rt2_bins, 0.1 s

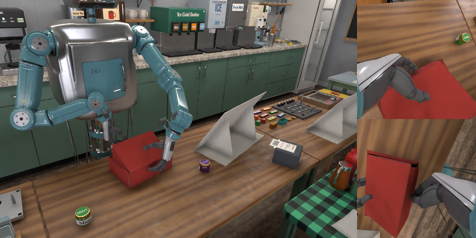R 320 -17 119, 43 75 -50, -24 -44 -86, 0, tips 14 47 122, 21 50 125, 5 48 124. L 472 0 95, -68 -50 -53, -67 12 73, 73, tips 15 -3 124, 21 -91 126, 4 -91 126. Base. Camera 1191 -490 706, -67 60 -44, 66 75 4

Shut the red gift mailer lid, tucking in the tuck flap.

0 129 128 130 128 128 128 255 128 128 128 128 128 128 128 128 128 128 128 128 128 128 128 60 128 128 128 128 128 128 128 128 128 128 128 128
